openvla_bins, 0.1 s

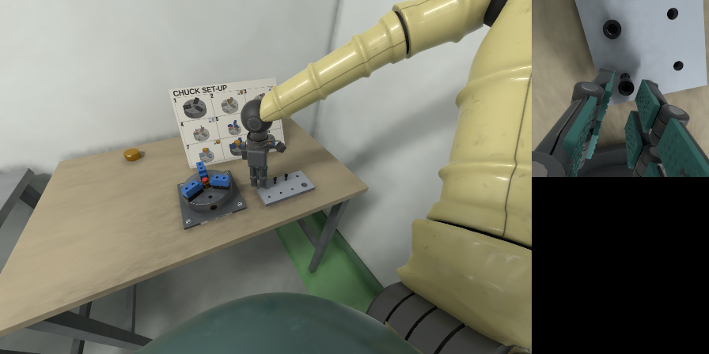R -24 8 669, 0 72 69, -11 69 -72, 22. Base. Head -21 44. Camera 523, 0 -72 -69

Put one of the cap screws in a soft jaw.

128 128 128 128 128 128 0 128 128 128 128 128
